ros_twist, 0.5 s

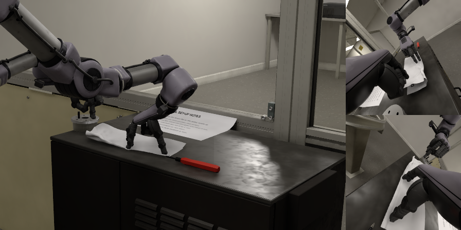R 583 -183 13, 8 4 -100, -16 99 2, 96, tips 15 -11 123, 26 102 126, 5 106 125, -11 40 66, -27 38 60. L 582 31 72, 12 -40 -91, -28 87 -41, 0, tips 21 -44 80, 20 -47 124, 5 -43 74, -11 -40 66, -27 -38 60. Base. Camera -598 -1224 515, 76 60 -25, 63 -78 1

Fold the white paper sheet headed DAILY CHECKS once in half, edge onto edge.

right_twist: {linear: {x: 0.000, y: 0.000, z: 0.000}, angular: {x: 0.00, y: 0.00, z: 0.00}}
right_gripper: {position: 0.096}
right_thumb: {thumb_x: 0.000, thumb_y: 0.000, thumb_z: 0.000}
right_index: {index_x: 0.000, index_y: 0.000, index_z: 0.000}
right_middle: {middle_x: 0.000, middle_y: 0.000, middle_z: 0.000}
right_ring: {ring_x: 0.000, ring_y: 0.000, ring_z: 0.000}
right_little: {little_x: 0.000, little_y: 0.000, little_z: 0.000}
left_twist: {linear: {x: 0.065, y: -0.072, z: -0.072}, angular: {x: 0.00, y: -0.01, z: 0.06}}
left_gripper: {position: 0.000}
left_thumb: {thumb_x: 0.000, thumb_y: 0.000, thumb_z: 0.000}
left_index: {index_x: 0.000, index_y: 0.000, index_z: 0.000}
left_middle: {middle_x: 0.000, middle_y: 0.000, middle_z: 0.000}
left_ring: {ring_x: 0.000, ring_y: 0.000, ring_z: 0.000}
left_little: {little_x: 0.000, little_y: 0.000, little_z: 0.000}
cmd_vel: {linear: {x: 0.000, y: 0.000}, angular: {z: 0.000}}
